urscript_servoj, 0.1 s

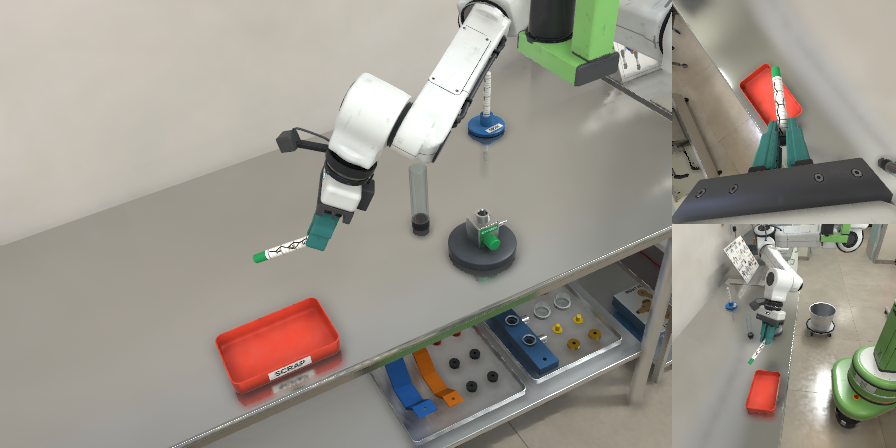R joints 3 89 -107 127 55 -64 -110, 635 426 200, 17 40 -90, 89 -45 -3, 13. Torso joints 472. Base. Camera -91 631 856, 73 -24 -65, -40 -91 -12
servoj([0.0573, 1.5609, -1.8682, 2.2101, 0.9584, -1.1239, -1.9192])
rq_move(219)
set_torso([0.472])
set_base([0.000, 0.000, 0.0000])

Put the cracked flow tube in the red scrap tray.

servoj([0.0178, 1.4223, -1.9423, 2.1309, 0.6148, -1.0249, -1.9179])
rq_move(229)
set_base([0.000, 0.000, 0.0001])
